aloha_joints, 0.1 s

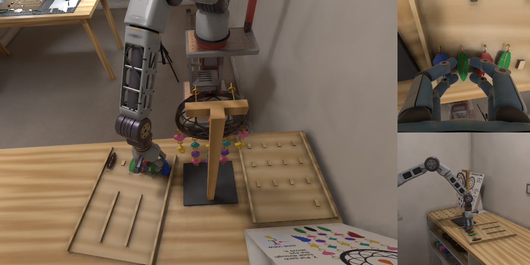R joints 26 60 82 0 37 76, 809 -282 845, 0 0 -100, -20 -98 0, 23, tips 18 -20 146, 18 20 147, -18 19 147, -18 -19 147. Torso joints 513. Base. Camera 1146 -105 1551, -56 1 -83, 6 100 -2
[0.450, 1.049, 1.435, 0.000, 0.653, 1.320, 0.19, 0.018, -0.020, 0.146, 0.018, 0.020, 0.147, -0.018, 0.019, 0.147, -0.018, -0.019, 0.147, 0.513, 0.000, 0.000, 0.000]

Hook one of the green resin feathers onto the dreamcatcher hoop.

[0.448, 1.065, 1.430, 0.000, 0.643, 1.321, 0.18, 0.018, -0.020, 0.147, 0.018, 0.019, 0.147, -0.018, 0.020, 0.147, -0.018, -0.019, 0.147, 0.513, 0.000, 0.000, 0.000]
